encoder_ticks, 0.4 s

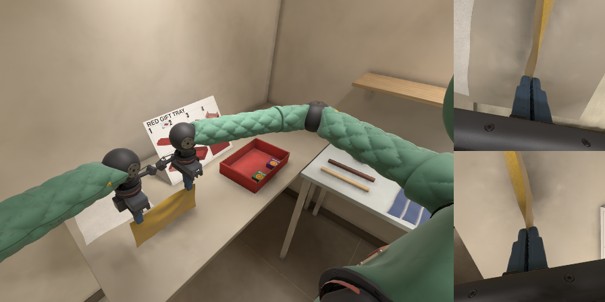R joints 86 9 -89 99 86 -91 -22, 650 217 135, 0 0 -100, 92 39 0, 2. L joints 107 76 -112 129 -91 83 -16, 575 398 135, 0 0 -100, -93 -37 0, 2. Torso joints 625. Base. Camera 79 349 701, 73 -36 -58, -42 -91 3
3028,2147,1041,3180,3026,1010,1798,2,3265,2914,774,3512,1017,2995,1861,2,625,0,0,2048

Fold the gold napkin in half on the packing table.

3033,2202,1043,3164,3028,1011,1727,0,3266,2811,768,3460,1038,2965,1905,0,625,0,0,2048
